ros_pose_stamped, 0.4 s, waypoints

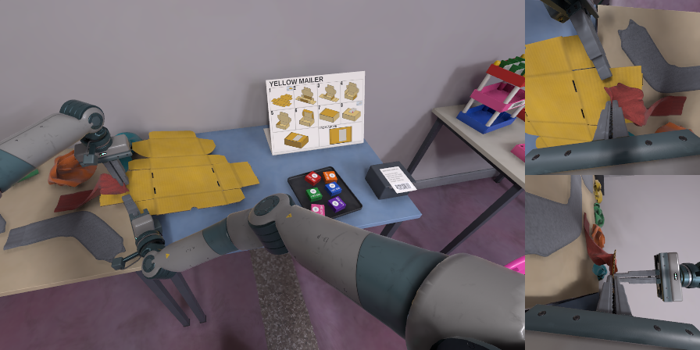R 691 290 888, 90 43 0, 9 -18 98, 3. L 765 308 904, 10 3 -99, -18 98 1, 3. Base. Camera 135 -14 1513, 67 -15 -73, -21 -98 0
right_pose: {position: {x: 0.6908, y: 0.2903, z: 0.8884}, orientation: {x: 0.435, y: 0.558, z: 0.633, w: 0.313}}
right_gripper: {position: 0.0027}
left_pose: {position: {x: 0.7651, y: 0.3076, z: 0.9035}, orientation: {x: -0.092, y: 0.994, z: 0.010, w: 0.053}}
left_gripper: {position: 0.0029}
base: {forward: 0.0000, left: 0.0000, turn_left: 0.000}

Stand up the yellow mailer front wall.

right_pose: {position: {x: 0.6751, y: 0.2897, z: 0.8887}, orientation: {x: 0.437, y: 0.557, z: 0.635, w: 0.310}}
right_gripper: {position: 0.0000}
left_pose: {position: {x: 0.7692, y: 0.3090, z: 0.9050}, orientation: {x: -0.092, y: 0.993, z: 0.005, w: 0.067}}
left_gripper: {position: 0.0012}
base: {forward: 0.0000, left: 0.0001, turn_left: 0.000}
